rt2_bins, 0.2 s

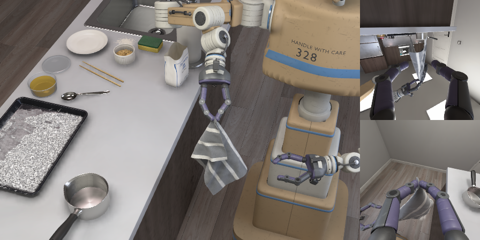R 519 -271 1228, 85 23 -47, 26 -97 0, 0, tips 0 -11 148, 0 4 148. L 440 -68 971, 41 -91 0, 91 41 0, 49, tips 0 33 146, 0 -33 147. Camera 1513 -12 2239, -66 -24 -71, -32 95 -2

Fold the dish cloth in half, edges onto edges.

0 128 128 128 128 128 128 255 128 128 128 128 128 128 128 128 128 128 128 128 154 128 128 128 128 128 128
